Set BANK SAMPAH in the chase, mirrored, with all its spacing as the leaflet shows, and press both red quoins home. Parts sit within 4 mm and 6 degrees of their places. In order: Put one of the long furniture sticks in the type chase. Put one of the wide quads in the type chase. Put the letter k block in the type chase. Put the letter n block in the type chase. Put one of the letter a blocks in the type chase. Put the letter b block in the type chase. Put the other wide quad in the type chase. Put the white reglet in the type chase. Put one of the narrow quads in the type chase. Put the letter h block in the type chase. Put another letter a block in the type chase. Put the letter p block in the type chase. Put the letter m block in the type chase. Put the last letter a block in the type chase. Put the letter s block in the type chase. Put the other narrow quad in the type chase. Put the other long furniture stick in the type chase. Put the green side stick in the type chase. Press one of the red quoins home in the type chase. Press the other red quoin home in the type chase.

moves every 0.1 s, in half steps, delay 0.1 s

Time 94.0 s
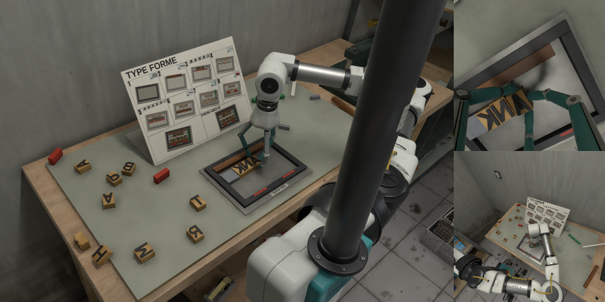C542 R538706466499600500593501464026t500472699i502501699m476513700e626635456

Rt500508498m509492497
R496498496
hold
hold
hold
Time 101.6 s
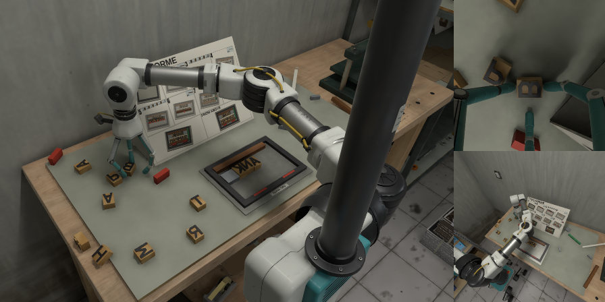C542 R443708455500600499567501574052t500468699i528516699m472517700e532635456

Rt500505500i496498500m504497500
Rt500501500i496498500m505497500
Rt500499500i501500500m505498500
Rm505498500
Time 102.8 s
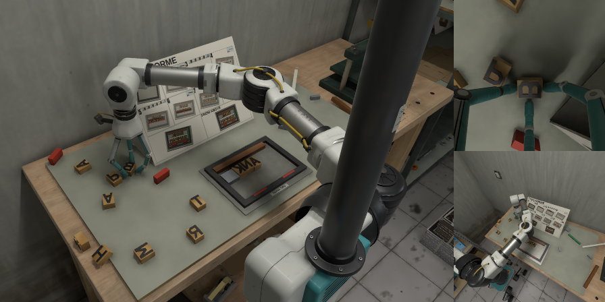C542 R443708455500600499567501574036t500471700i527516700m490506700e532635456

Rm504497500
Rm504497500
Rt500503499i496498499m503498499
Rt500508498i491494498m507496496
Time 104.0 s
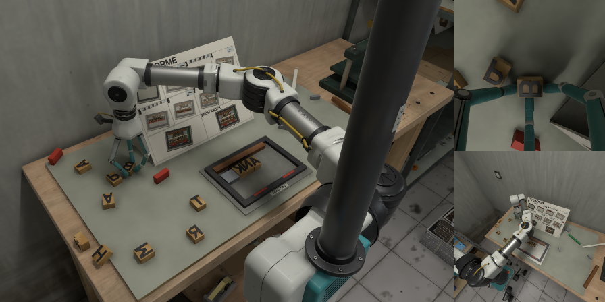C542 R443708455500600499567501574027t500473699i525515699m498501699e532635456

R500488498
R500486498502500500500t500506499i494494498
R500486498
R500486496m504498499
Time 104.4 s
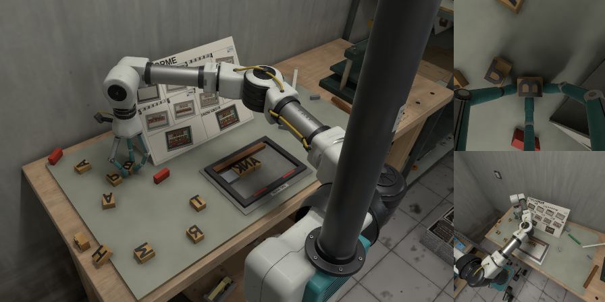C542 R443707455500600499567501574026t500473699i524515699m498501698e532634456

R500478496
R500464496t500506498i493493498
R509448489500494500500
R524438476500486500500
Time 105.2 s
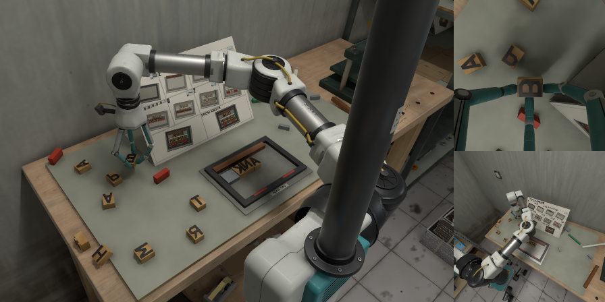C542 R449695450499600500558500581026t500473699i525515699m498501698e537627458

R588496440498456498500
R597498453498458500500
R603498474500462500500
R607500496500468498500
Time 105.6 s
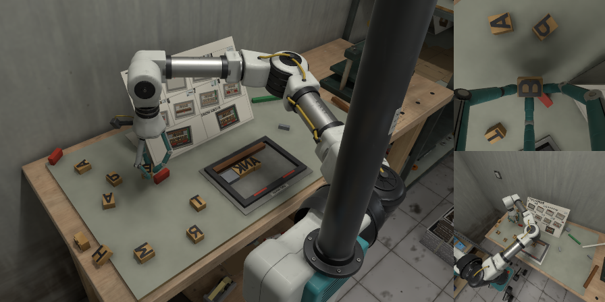C542 R463695440499600500537500593026t500473699i525515699m498501698e548627463

R607498516500472498500t500507499i492492498m503498499
R605500532498478498500e609506518
R605500542498482498500
R602500546498484498500
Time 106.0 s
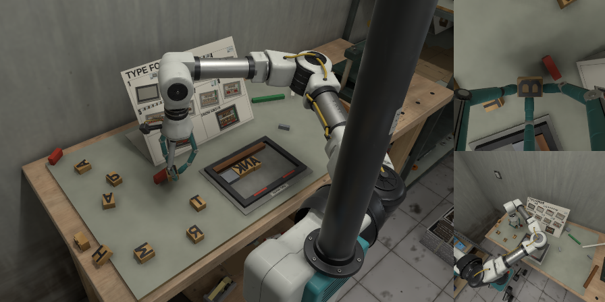C542 R481695442499600500520500598026t500473699i525515699m498501698e565628467

R602500546500482498500
R602502544500482498500
R602500544500482498500
R600500546500484498500
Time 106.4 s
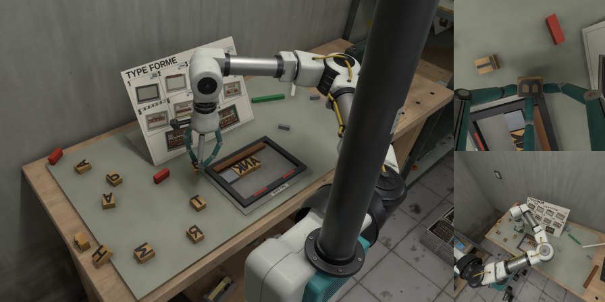C542 R498695450499600500510500600026t500473699i525515699m498501698e584630468

R600498546500484500500e610508480
R600498546500484500500
R600498544500484500500
R602500544500484498500
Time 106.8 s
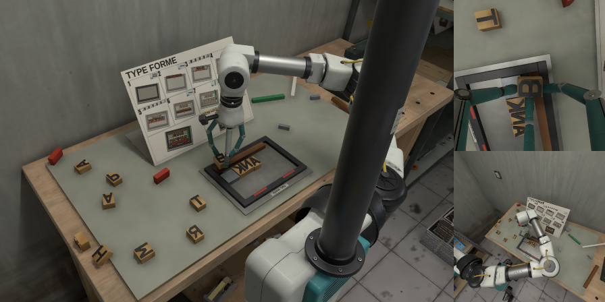C542 R515696458499600500500500600026t500473699i525515699m498501698e602631465

R602500546500484498500
R602500546500484498500
R595500541500484498500e588508456
R585500536500486498500
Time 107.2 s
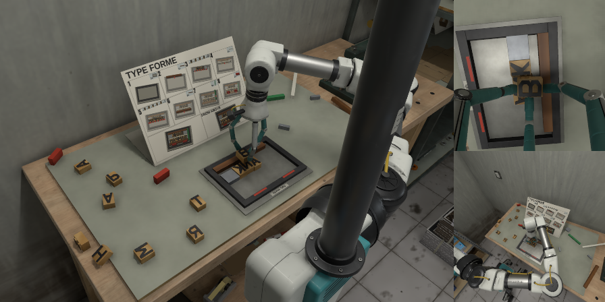C542 R532696466500600499491501600026t500473699i525515699m498501698e619634459

R566506528500490498500
R543518516500494498500
R521520508
R506512503502498500500
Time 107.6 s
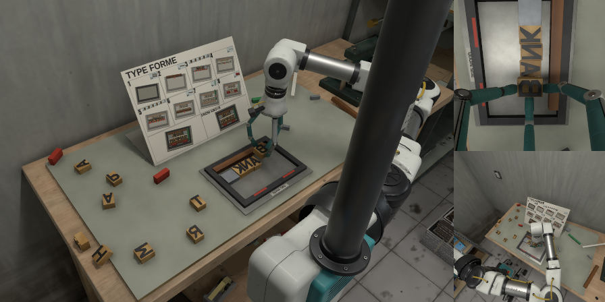C542 R544697472500600499484501599026t500473699i525515699m498501698e630634453

R502502498
hold
hold
hold
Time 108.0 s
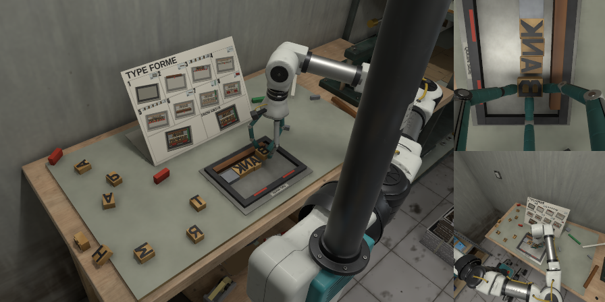C542 R545699473500600500484500599026t500473699i525515699m498501698e631635453

R498502498
R498508498
R498516498
R498520498
R498524498
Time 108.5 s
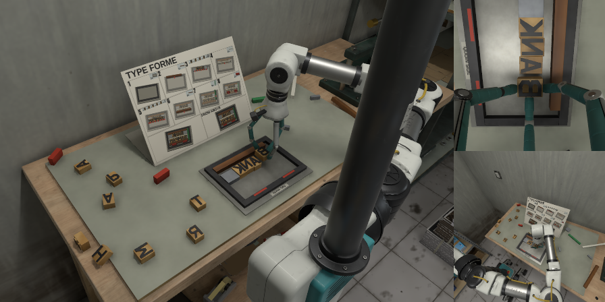C542 R545701473500600500484500599026t500473699i525515699m498501698e631635453

R498524496
R498520496
R497516494500500500500
R495508493
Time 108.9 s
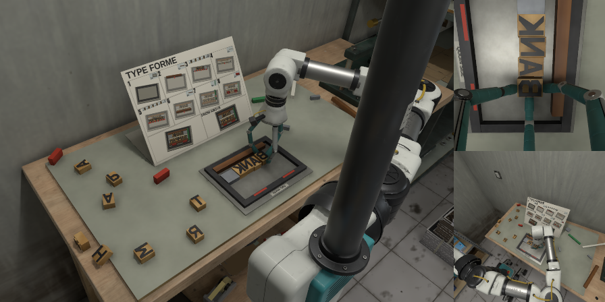C542 R545705473500600500484500599026t500473699i525515699m498501698e631636453

R495504491
hold
R497498494
hold
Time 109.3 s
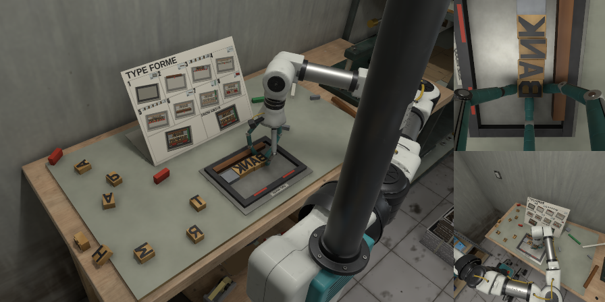C542 R544706472500600500484500599026t500474699i524515699m497502699e630636453

hold
Rt500503499i497496499m502499499
Rt500499500i501500500m501500500
Ri501500500m499500500
Rt500498500i502500500m499501500
Rt500498500i502500500m498501500
Rt500497500i503501500
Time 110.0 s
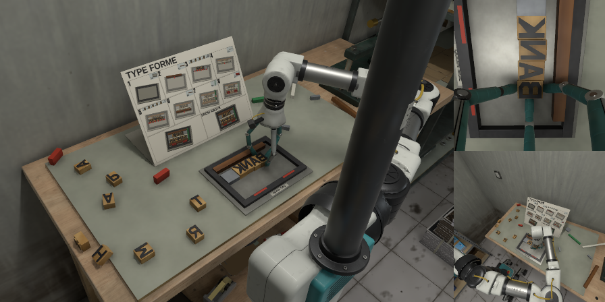C542 R544706472500600499484501599031t500471699i526516699m495503699e630636453

Rt500492500i507504500m489506500
Rt500492500i507504500m483510500
Rt500496500i505502500m480511500
Rt500501500i505502500m486508500
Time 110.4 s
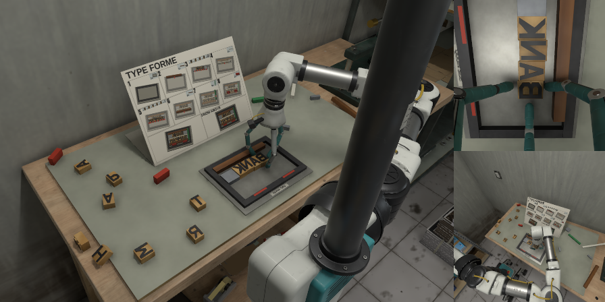C542 R544706472500600499484501599050t500463699i530518699m481511699e630636453

Rt500503500i505503500
Ri505503501
Ri506504501
hold
Ri506505501
hold
Ri506506501
hold
R498494498i506507501
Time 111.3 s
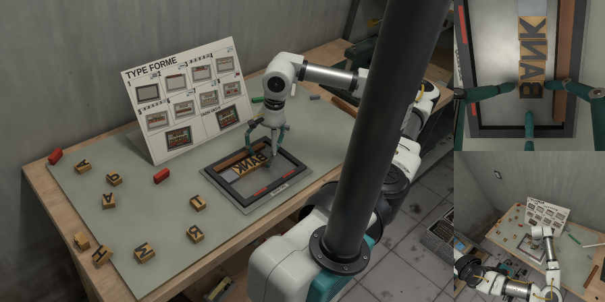C542 R544706472500600499483501599057t500466699i532517699m471517699e630636453

R498478500500502500500i507507501
R498458500500504500500i507507501
R492440499500512500500
R484434499500522498500i499501500m499500500
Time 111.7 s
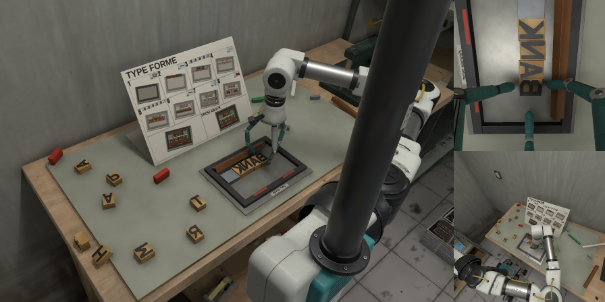C542 R544703472500600499485501599061t500466699i536522700m471517699e630636453

R476444500500534498500t500503500i493495499m504498500
R472460501500540498500t500506499i488492498m509495498
R470478503500544500500t500499500i499498500m499501500
R468486503500544500500t500496501i500500501m495503501
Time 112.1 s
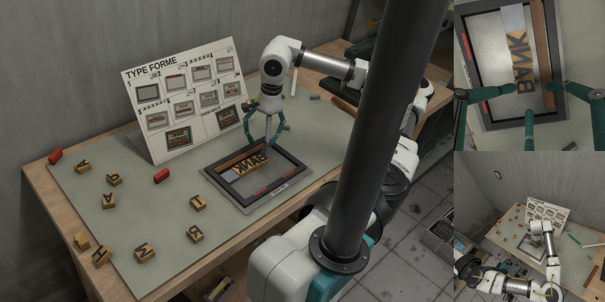C542 R540694472501600499503501600048t500470699i529517699m476514698e626634455

R470490503500546500500i502501501
R470492503500546500500
R470492503502546500500e479492510
R470492501502544500500t500499500m499501500
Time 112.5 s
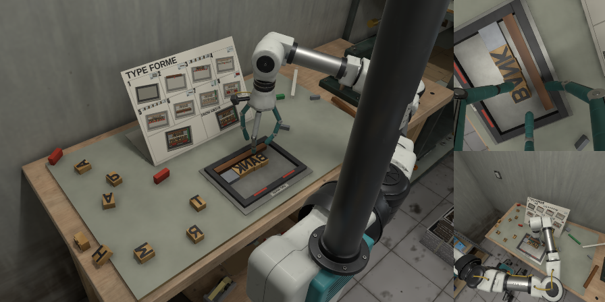C542 R535693473501600499529501596058t500465700i531518700m470517700e621634458

R470490503502544500500
R470492501500544500500
R468490503500544500500
R468490503500544500500m499500500
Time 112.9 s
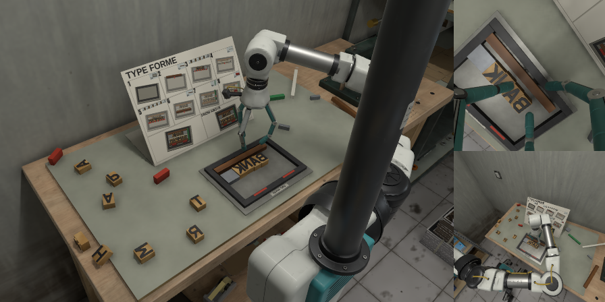C542 R530692474500600499553501585059t500464700i531518700m469518700e616633460

R468490503500544500500
R470490501500546500500
R470490501502546500500
R470490501502546500500t500499500i501500500
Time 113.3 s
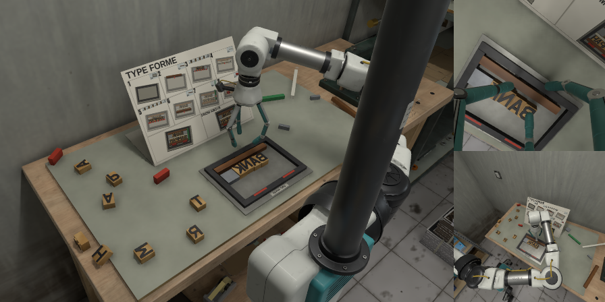C542 R525691474500600498573501568059t500464700i531518700m469518700e611632462

R468490503502544500500
R470492503500544500500e475492508
R470492503500544500500
R470490503500544500500
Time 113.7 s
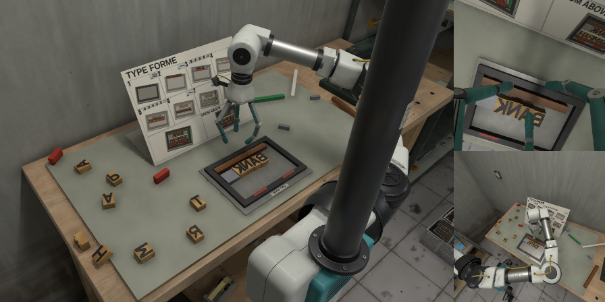C542 R520690475500600499588500547060t500463700i532518700m469518700e606631464

R472490501502540500500
R478492500502534500500
R484494500502528500500
R488494499500520500500
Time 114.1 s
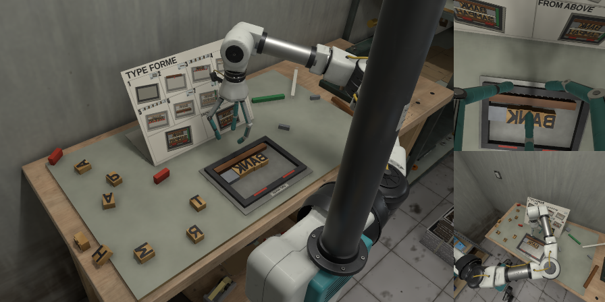C542 R515689476500600499596500526060t500463700i532518700m469518700e601630465

R492496499500512500500
hold
R498498498
hold
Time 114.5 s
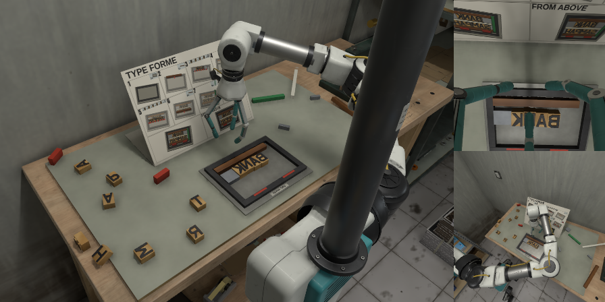C542 R514689476500600499598500519060t500463700i532518700m469518700e600630465

hold
B500498500
B500491500
B500481500
B500470500
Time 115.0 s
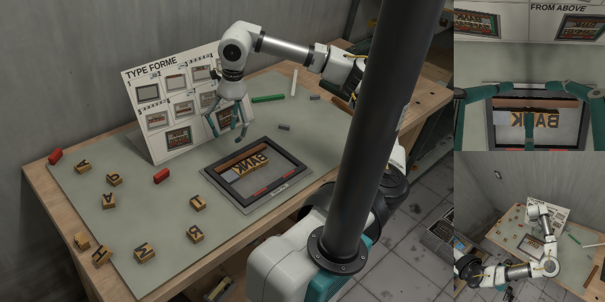C542 R514688477500600500598500519060t500463700i532518700m469518700e601630466

B500461500
B500453501
B500446501
B500441500
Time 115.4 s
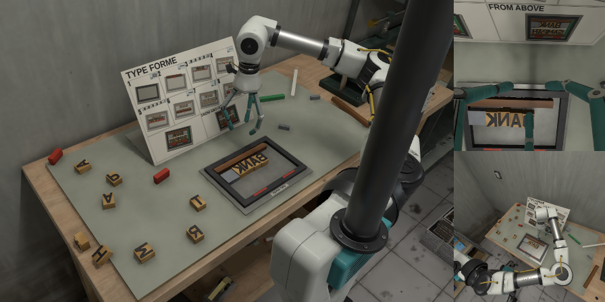C542 R528688488500600499598500520060t500463700i532518700m469518700e613630476

B500437500
B500435500
B500434501
B500435501
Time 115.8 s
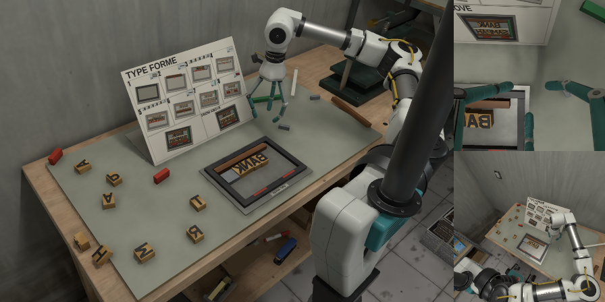C542 R548689506500600499598500520060t500463700i532518700m469518700e632630493

B500437500
B500441500
B500446500
B500453500
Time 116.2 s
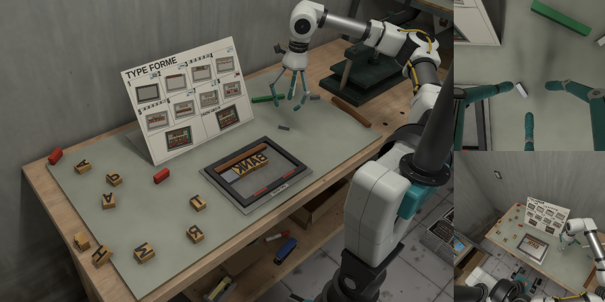C542 R568689523500600499598501520060t500463700i532518700m469518700e651630511

B500462500
B500471500
B500481500
B500491500
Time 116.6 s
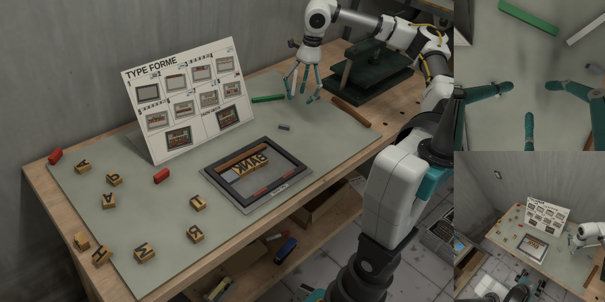C542 R579689533500600499598501520060t500463700i532518700m469518700e663630522

hold
hold
hold
hold
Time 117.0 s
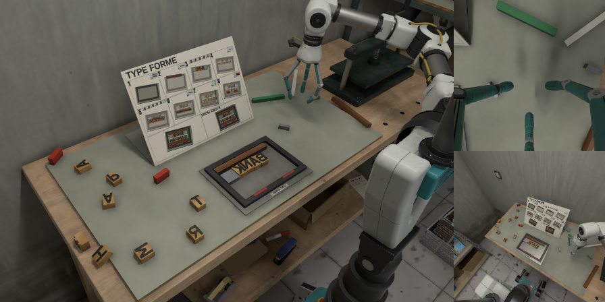C542 R579688533500600499598500520060t500463700i532518700m469518700e664630523

hold
R499498506500506500500 B500500500
R491498511498516500500
R480498520496528498500
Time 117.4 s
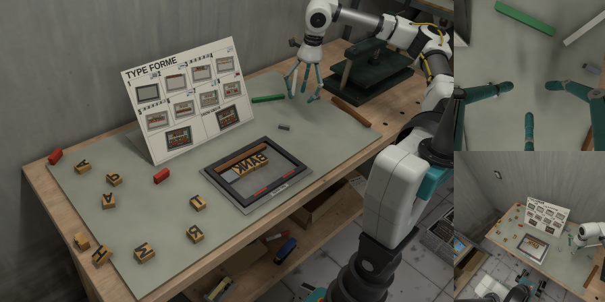C542 R579688534500600499598500518060t500463700i532518700m469518700e665630523

R473498528494536495500
R469500533494542495500
R469500535494544495500
R469500533496546498500
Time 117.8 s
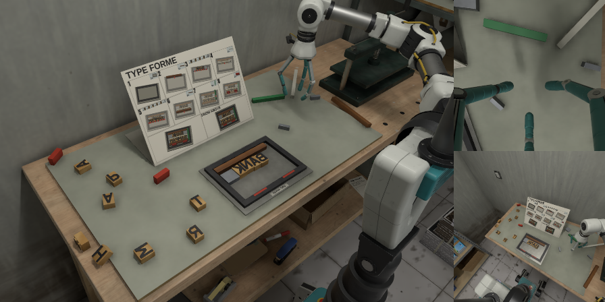C542 R575689539502600496600498498060t500463700i532518700m469518700e660630524

R469500535496546498500
R471500535494546497500
R469500535494544497500
R471500535494544499500
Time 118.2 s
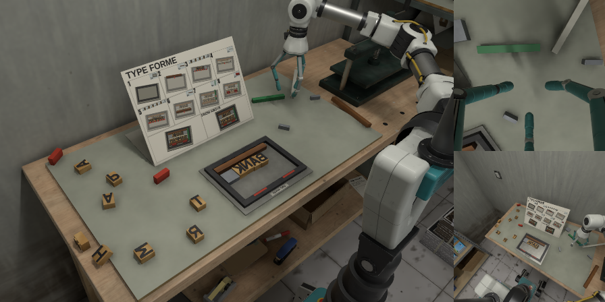C542 R569689545502600491596496472060t500463700i532518700m469518700e652630525

R471500533494544499500
R471500533494544499500
R471500533494546499500
R469500533494546499500
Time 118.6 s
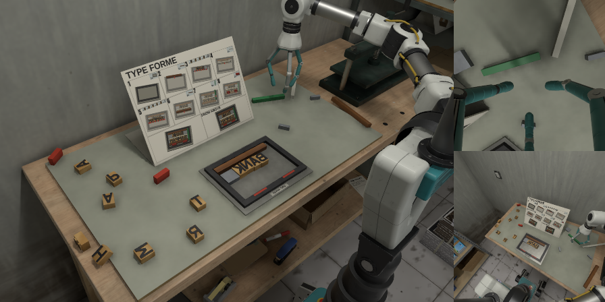C542 R564689551500599487585493449060t500463700i532518700m469518700e646630525

R471500535496546502500
R471500533496544502500
R473500536496544502500
R473500534494544503500
